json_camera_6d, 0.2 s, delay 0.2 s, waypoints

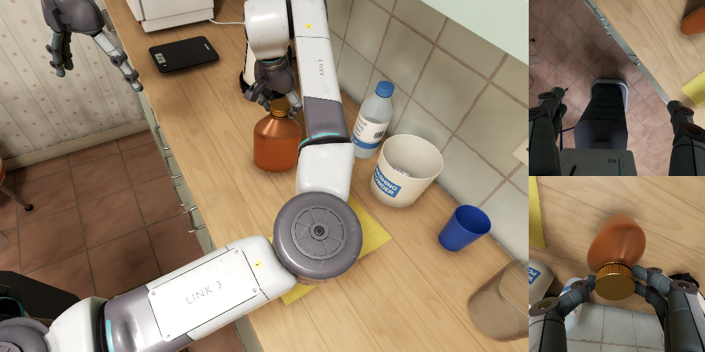R 36 -159 772, 14 42 90, -78 -51 36, 41, tips 0 -33 145, 12 26 146, -12 25 146. L -296 -181 594, -4 62 79, 95 26 -16, 126, tips 0 75 145, 12 -74 147, -12 -74 147. Camera 700, 3 -61 -79
{"right": {"position": [0.036, -0.159, 0.772], "rotation": [-0.607, 0.750, -0.262, -0.783, -0.508, 0.359], "gripper": 0.041, "thumb": [0.000, -0.033, 0.145], "index": [0.012, 0.026, 0.146], "middle": [-0.012, 0.025, 0.146]}, "left": {"position": [-0.296, -0.181, 0.594], "rotation": [0.306, -0.743, 0.595, 0.951, 0.262, -0.162], "gripper": 0.126, "thumb": [0.000, 0.075, 0.145], "index": [0.012, -0.074, 0.147], "middle": [-0.012, -0.074, 0.147]}}

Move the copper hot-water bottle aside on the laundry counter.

{"right": {"position": [0.036, -0.159, 0.772], "rotation": [-0.607, 0.749, -0.266, -0.783, -0.508, 0.358], "gripper": 0.021, "thumb": [0.000, -0.017, 0.141], "index": [0.012, 0.012, 0.143], "middle": [-0.012, 0.012, 0.143]}, "left": {"position": [-0.296, -0.181, 0.594], "rotation": [0.306, -0.744, 0.594, 0.951, 0.262, -0.163], "gripper": 0.126, "thumb": [0.000, 0.075, 0.145], "index": [0.012, -0.074, 0.147], "middle": [-0.012, -0.074, 0.147]}}
